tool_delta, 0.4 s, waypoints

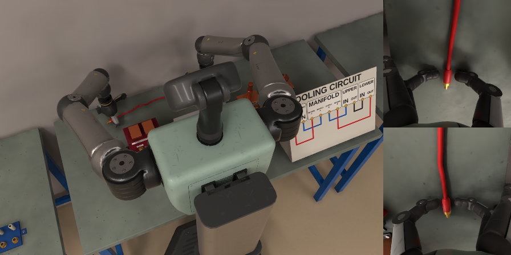R 21 1372 1113, 1 100 1, -17 -1 99, 26, tips 0 -23 129, 23 102 129, 0 21 130, -23 99 132. L -420 1372 936, -1 100 1, 56 1 -83, 26, tips 0 23 129, 23 -102 130, 0 -21 131, -23 -103 129. Base. Camera 1372, -3 84 54, 100 4 0

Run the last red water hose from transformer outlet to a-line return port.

R501500500500500500488t500505500i500500500m500492500r500503497 L500500501500500500488t500495500i500499499m500508500r500500500 B500500500
